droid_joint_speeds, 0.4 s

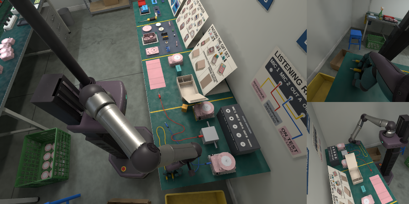R joints 45 89 36 77 101 -83 33, 399 -272 1, 1 -44 -90, -100 -5 1, 10, tips 17 29 106, 17 64 108, 6 43 74, -10 40 66, -22 40 59. Torso joints 882. Base. Camera 402 -338 997, -12 49 -87, 99 4 -11

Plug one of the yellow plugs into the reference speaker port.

[-0.02, 0.03, 0.01, -0.06, 0.01, 0.00, -0.02, 0.89, 0.000, 0.000, 0.000, 0.000, 0.000, 0.000, 0.000, 0.000, 0.000, 0.000, 0.000, 0.000, 0.000, 0.000, 0.000, 0.001, 0.000, 0.000, 0.000]
